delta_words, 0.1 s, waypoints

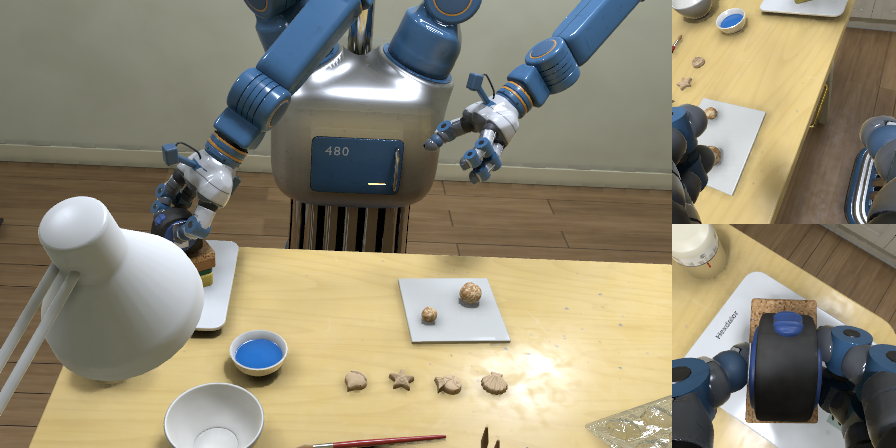R -202 625 913, -53 79 -32, -51 0 86, 26, tips 0 -25 115, 16 25 117, -15 24 117. L 224 571 1065, -72 56 -42, -41 15 90, 95, tips 0 60 116, 15 -56 118, -16 -59 118. Camera 754, 3 56 83, 100 -5 0

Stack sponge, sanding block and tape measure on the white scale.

R right 1 up 1 ccw 1 close 14t500510495i500491496m500490496 L right 0 close 1t500499500i500500500m500500500
